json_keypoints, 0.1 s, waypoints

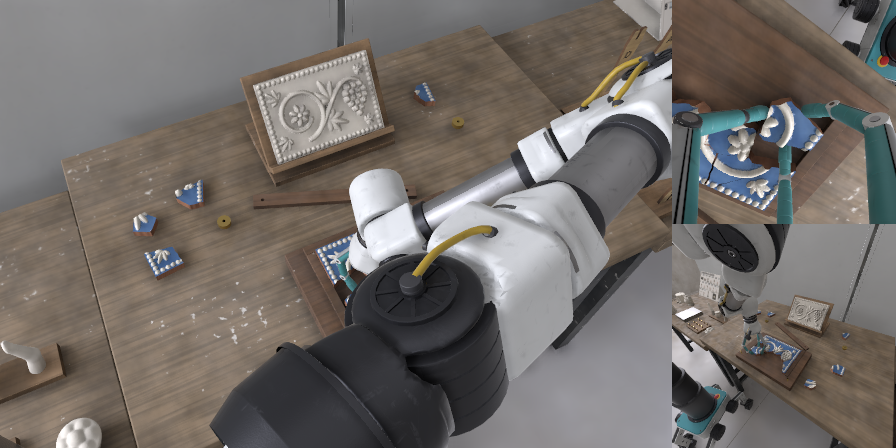R 249 -411 47, -1 0 -100, 25 97 0, 43, tips 0 -25 199, 25 15 199, -25 16 199. Base. Camera -50 -49 997, 40 -37 -84, -68 -74 0
{"arm": {"points": [249.6, -411.0, 167.3, 241.0, -441.3, 47.3, 256.8, -380.5, 47.2], "thumb": [0.0, -25.3, 198.8], "index": [24.6, 14.6, 199.1], "middle": [-25.0, 15.8, 198.9]}, "base": [0.0, 0.0, 0.000]}

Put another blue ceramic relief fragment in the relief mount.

{"arm": {"points": [248.7, -411.6, 165.3, 242.6, -434.5, 45.1, 255.2, -387.4, 45.4], "thumb": [0.0, -18.8, 197.8], "index": [13.1, 9.1, 196.1], "middle": [-13.0, 10.3, 195.9]}, "base": [0.1, 0.2, 0.000]}
